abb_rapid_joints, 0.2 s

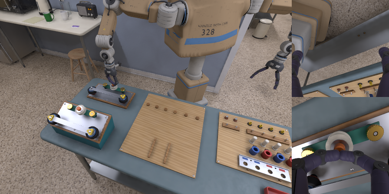R joints 79 138 -130 105 -42 -3 28, -85 -586 953, 0 0 -100, 91 42 0, 0, tips 0 -8 130, 0 4 130. L joints 90 70 -120 119 -50 -8 -27, 292 340 983, 8 -24 -97, 94 34 0, 126, tips 0 75 146, 0 -74 147. Torso joints 671. Base. Camera 753 -684 1653, -65 26 -71, 37 93 0
T_ROB_R: MoveAbsJ [78.6,137.8,-129.7,105.3,-42.1,-3.1,28.2], vmax, fine, tool0;
T_ROB_R: g_MoveTo 0.0;
T_ROB_R: Set_thumb [0.0,-7.8,130.0];
T_ROB_R: Set_index [0.0,4.4,130.4];
T_ROB_L: MoveAbsJ [89.9,69.5,-119.8,119.0,-49.7,-7.6,-26.7], vmax, fine, tool0;
T_ROB_L: g_MoveTo 126.1;
T_ROB_L: Set_thumb [0.0,74.6,146.0];
T_ROB_L: Set_index [0.0,-74.0,146.6];
Set_torso [671.2];
Set_base [0.0,0.0,0.0];

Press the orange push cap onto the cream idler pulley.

T_ROB_R: MoveAbsJ [79.0,137.5,-130.1,104.9,-42.0,-3.1,28.2], vmax, fine, tool0;
T_ROB_R: g_MoveTo 0.1;
T_ROB_R: Set_thumb [0.0,-4.8,128.2];
T_ROB_R: Set_index [0.0,-1.2,127.5];
Set_base [0.1,0.1,0.0];
